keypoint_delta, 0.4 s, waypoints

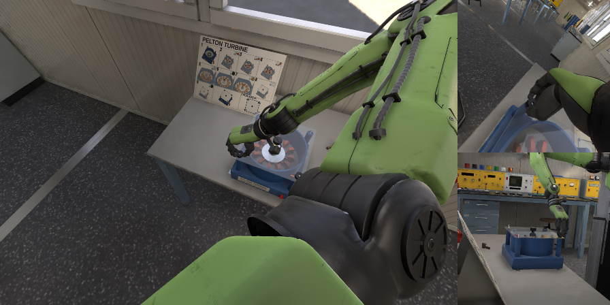R 38 573 366, 0 100 1, -96 0 29, 17, tips 16 30 124, 25 61 125, 6 62 125, -10 43 56. Base. Head -37 57. Camera 749, 0 84 54, 100 0 0

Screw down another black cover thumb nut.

R502499505483499489516500493t502515495i497490497m500491496r500500500 B500500500
